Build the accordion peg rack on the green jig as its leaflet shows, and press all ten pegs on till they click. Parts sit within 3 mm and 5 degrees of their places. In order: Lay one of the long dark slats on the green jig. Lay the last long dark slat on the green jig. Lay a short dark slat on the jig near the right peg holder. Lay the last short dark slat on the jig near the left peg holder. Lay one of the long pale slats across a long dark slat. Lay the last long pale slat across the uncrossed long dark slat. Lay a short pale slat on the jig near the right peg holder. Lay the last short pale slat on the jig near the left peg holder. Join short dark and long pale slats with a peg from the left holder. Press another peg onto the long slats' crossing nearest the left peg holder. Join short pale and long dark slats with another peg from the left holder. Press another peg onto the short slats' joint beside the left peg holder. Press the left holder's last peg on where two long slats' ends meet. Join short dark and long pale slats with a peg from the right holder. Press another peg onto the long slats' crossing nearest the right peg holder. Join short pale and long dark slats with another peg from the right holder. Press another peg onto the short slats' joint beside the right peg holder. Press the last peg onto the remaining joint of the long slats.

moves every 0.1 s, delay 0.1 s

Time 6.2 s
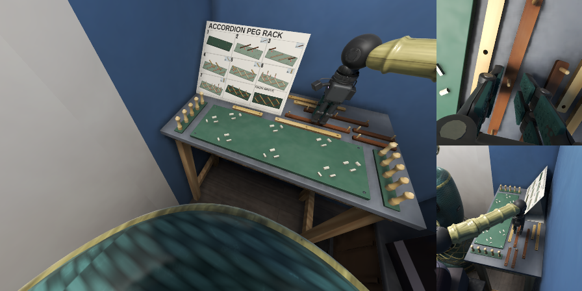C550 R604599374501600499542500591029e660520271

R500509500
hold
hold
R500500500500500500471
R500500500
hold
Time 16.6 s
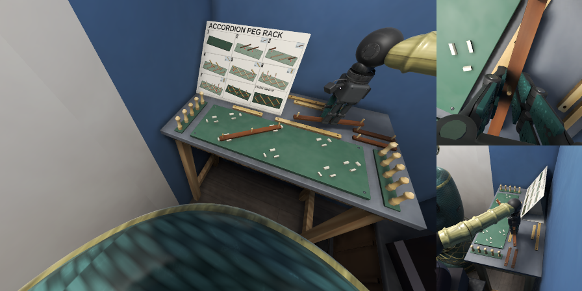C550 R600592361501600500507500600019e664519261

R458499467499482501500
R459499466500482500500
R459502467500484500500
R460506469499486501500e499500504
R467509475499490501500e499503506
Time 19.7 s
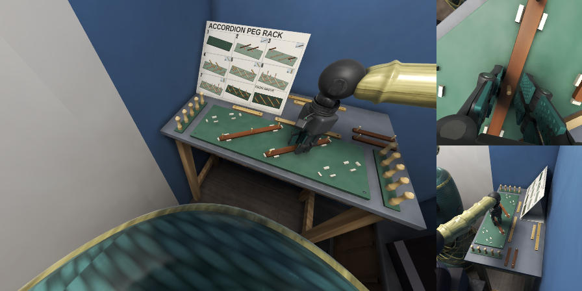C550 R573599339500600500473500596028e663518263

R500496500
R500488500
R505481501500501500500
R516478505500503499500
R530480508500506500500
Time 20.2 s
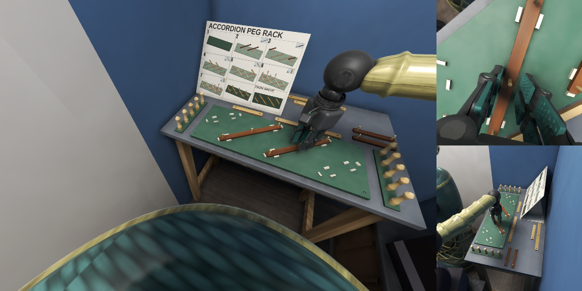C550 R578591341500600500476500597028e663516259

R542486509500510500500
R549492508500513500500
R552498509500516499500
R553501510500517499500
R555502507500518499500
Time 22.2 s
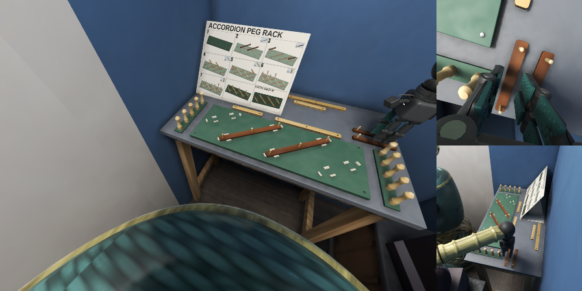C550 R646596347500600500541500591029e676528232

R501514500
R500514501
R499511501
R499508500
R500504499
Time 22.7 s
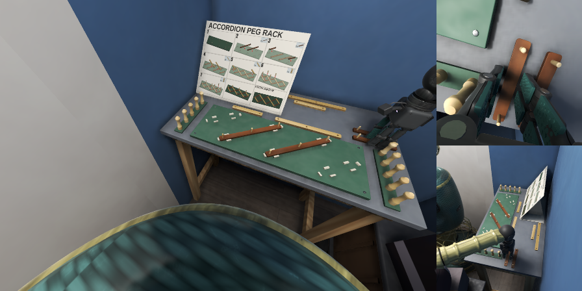C550 R646602347500600500541500591029e677530232

hold
R499500500
R499500500500500500471
hold
hold
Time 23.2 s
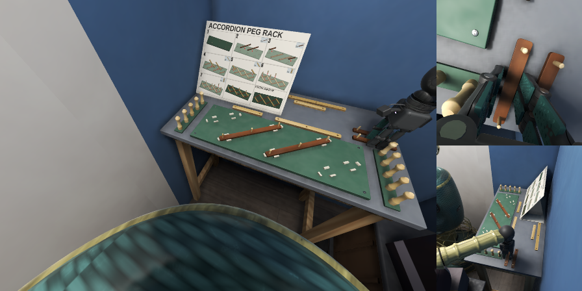C550 R646602347500600500541500591019e677530232

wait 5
R500499500
hold
hold
R500500500
hold
R500498500
R500490499
R499480499
R491471502500498500500
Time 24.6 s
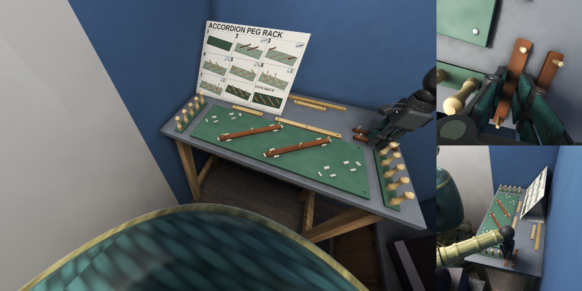C550 R646600347500600500542500591019e677529231

R479467505499495499500e494486509
R463474505499491499500e494488514
R453485501499487500500
R449495497500484501500
R450499493500482501500
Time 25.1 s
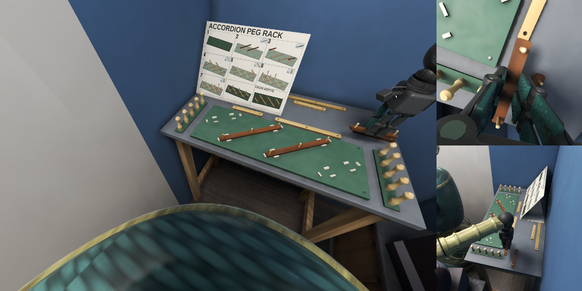C550 R627588347501600500523500597019e674523237

R453500485500482501500
R456499477500481501500
R462499469500481501500
R468500464499482501500
R475502461499484501500
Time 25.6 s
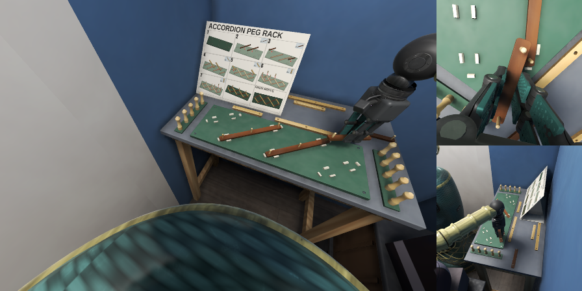C550 R605588334500600500490500599019e673521235

R481506460499486500500
R488513465499490500500e508512480
R493518473499494501500
R497519484
R498515492
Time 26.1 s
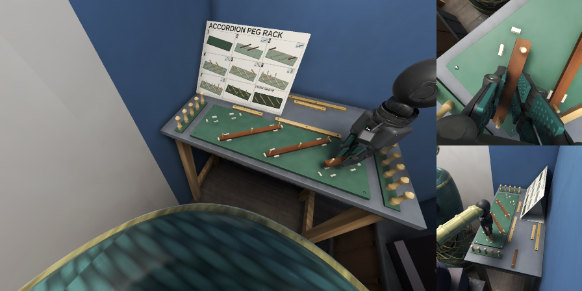C550 R599593319500600500474500596019e676526227

R499508498500500500500
hold
hold
hold
hold
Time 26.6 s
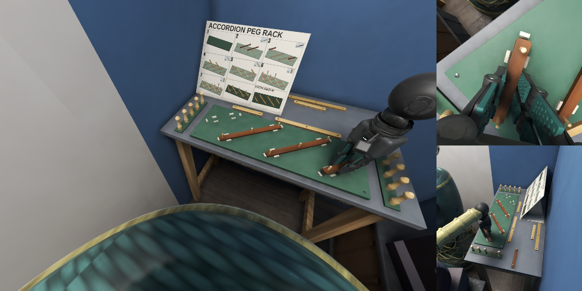C550 R599596318500600500474500596019e677527227

R499500499
R498502499500499500500
R499504499
R500505500
R500505500
R500505500
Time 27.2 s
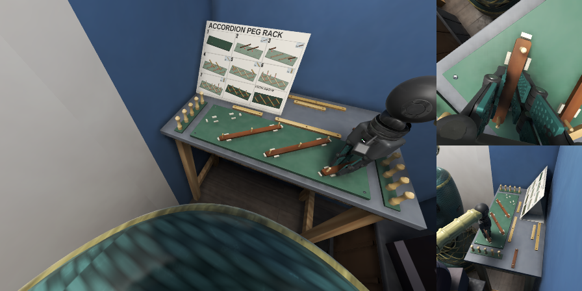C550 R599598317500600500473500596019e677527227

hold
R500502499
hold
hold
R500500500500500500500
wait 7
R500500500500500500514
R500500500500500500509
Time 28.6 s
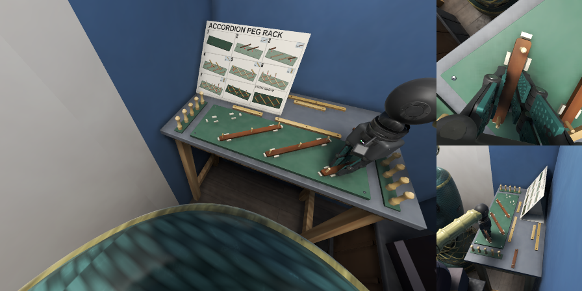C550 R599599317500600500473500596020e677528227

hold
hold
R499498500
R499491500
R502483502
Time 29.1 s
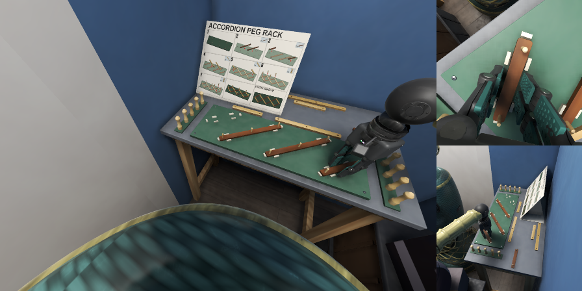C550 R599597317499600500473500596029e677527226

R508478509500502499500
R517479517499506499500
R527485527499510500500
R535492533500513500500
R538497534501516500500
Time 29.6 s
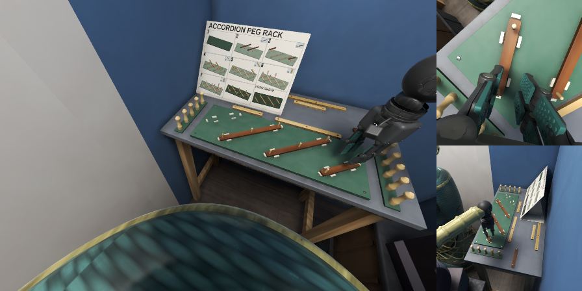C550 R610588328500600499486501599029e675524228

R538500533501517499500e500503509
R538501532500518499500e500503511
R538501531500518499500e499502512
R540501530501518499500
R542501528501518499500
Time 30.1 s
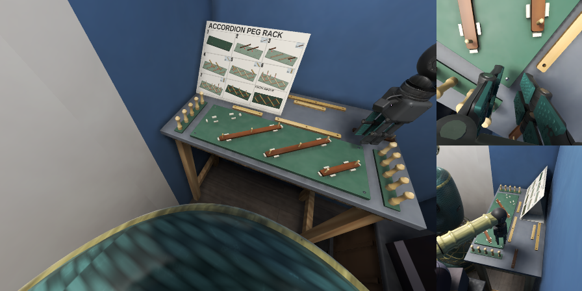C550 R628589343500600499515501599029e675525233

R542502525500516499500
R540504523500514499500
R533508520501510499500
R525510515501507499500
R516511509
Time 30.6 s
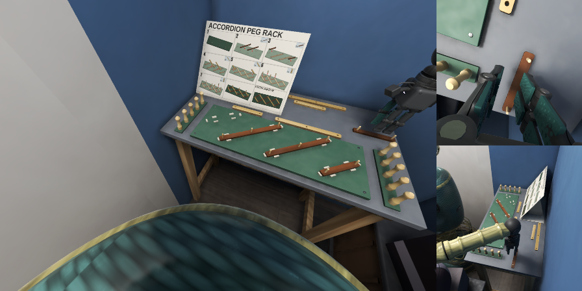C550 R650591356500600499540501592029e674526239

R508510504501502499500
R502506501
hold
hold
R499506499
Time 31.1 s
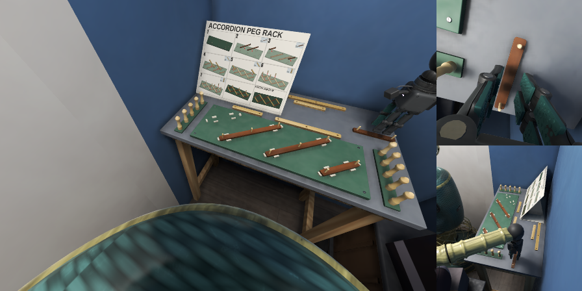C550 R652594358500600500542500591029e675527240

R500512499499500500500
R500516499
R499516500
R498513500
R499509500
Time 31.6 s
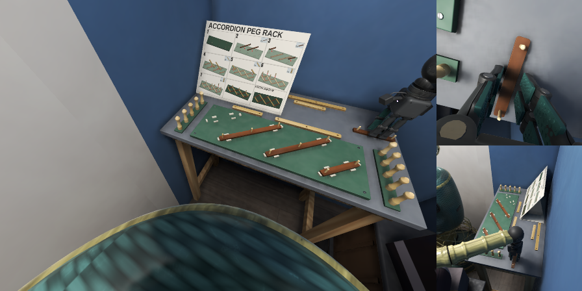C550 R652601357500600499542501591029e675530240

hold
hold
R500500500500500500471
hold
hold
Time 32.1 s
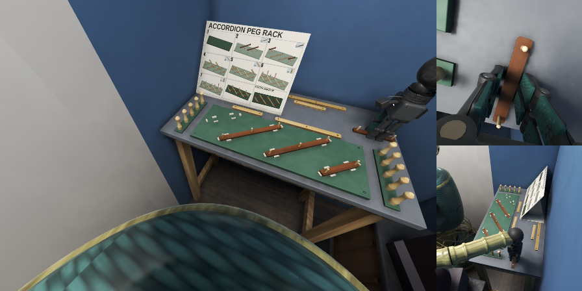C550 R652603357500600499542501591022e675530240

hold
hold
hold
R499490501
R497479501
R485473504500498500500
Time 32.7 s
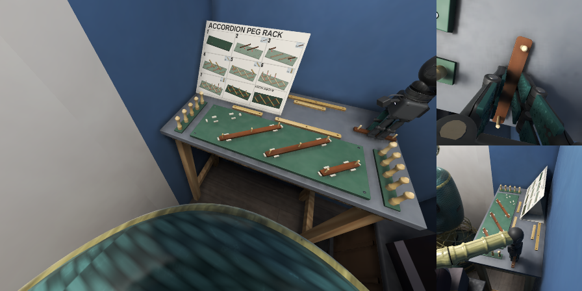C550 R651597357500600500542500591019e675529240

R470475508500497500500
R455482511500496500500e491489519
R447490511500495500500e490491523
R445499511500494500500e489492526
R447502511500493500500e488493527
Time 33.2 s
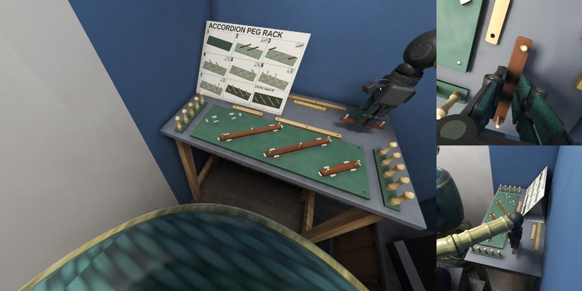C550 R629591362501600500534500594019e670523250

R447502511500492501500
R447499511500492501500
R446498510500492500500
R444497509500491500500
R444498509500491501500
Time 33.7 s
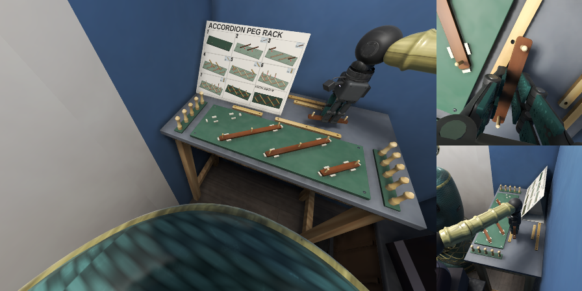C550 R597591368501600499518501598019e661518266

R445500510500491501500
R446501510500491501500
R447501509501490500500
R447501508501490500500
R446502507500491501500
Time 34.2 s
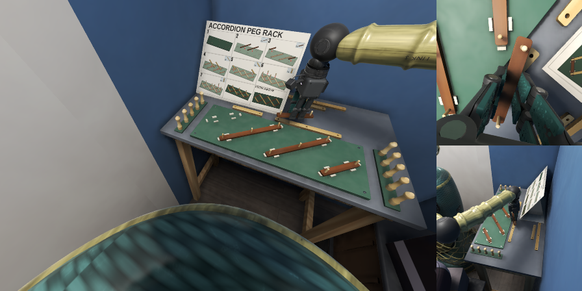C550 R568591373501600500500500600019e648514283

R446502507500491501500e474501532
R446501506500491501500
R445501506500492500500
R444502505500492500500
R444501505501492500500
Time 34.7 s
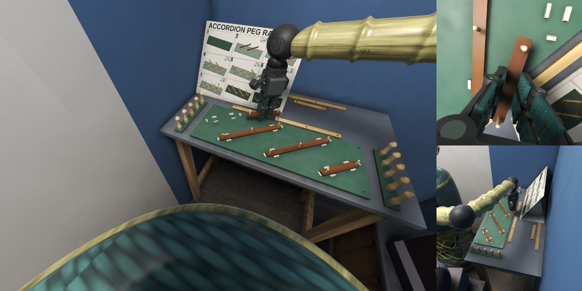C550 R538592376501600499484501599019e632513300

R445499505501493501500
R445500505500494501500
R447503504500494501500
R456506503500496500500
R467508502501497500500
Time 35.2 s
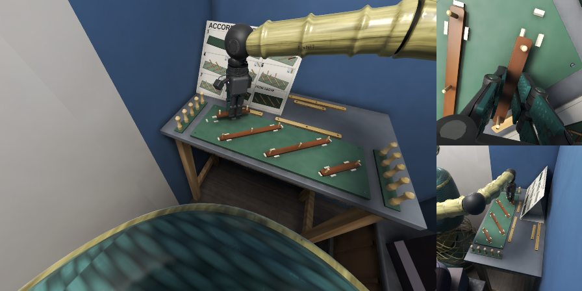C550 R514593378501600499475501597019e612513313

R480509501
R491509500500499501500
R497506500
hold
hold
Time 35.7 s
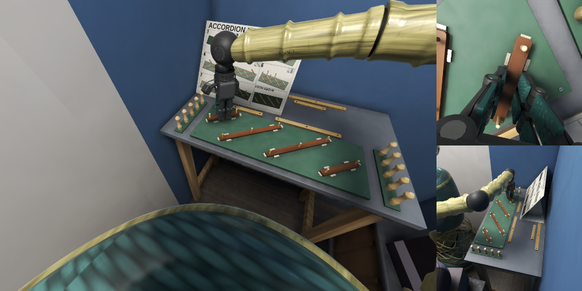C550 R508597378500600500473500596019e608515317

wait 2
R502501501
R503502502
R503504501
R501505500
R500505500
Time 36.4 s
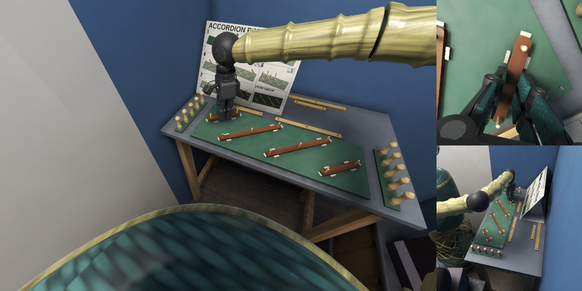C550 R509598379500600500473500596019e609516317

R500504500
R500503499
hold
hold
R500500500500500500500
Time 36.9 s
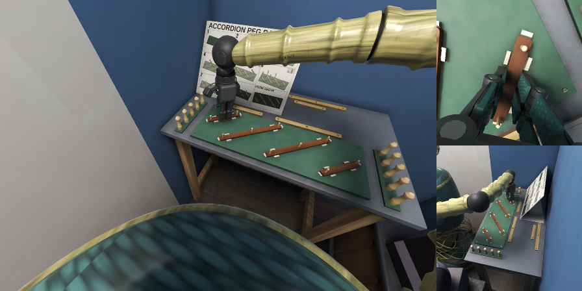C550 R509600379500600500473500596019e609516317

R500500500500500500515
R500500500500500500503
R500498500
R500490499
R502482498
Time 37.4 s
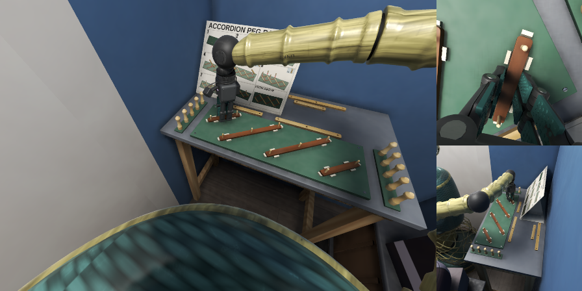C550 R509598378500600500473500596022e609515316

R511477494500501500500
R523477489500502500500
R537483484500504500500
R545491482500506500500
R549496484500507500500
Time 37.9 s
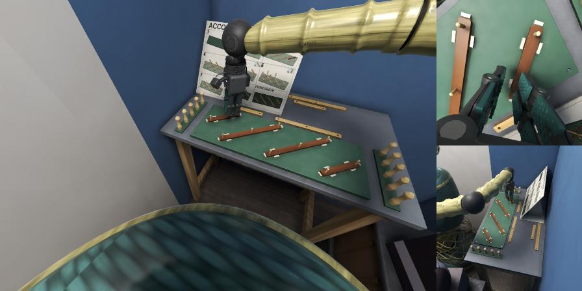C550 R521589373500600500478500597022e622510306

R551498487500508500500
R552499489499509500500
R553500492499509500500
R552500497499509500500
R551501501499510499500
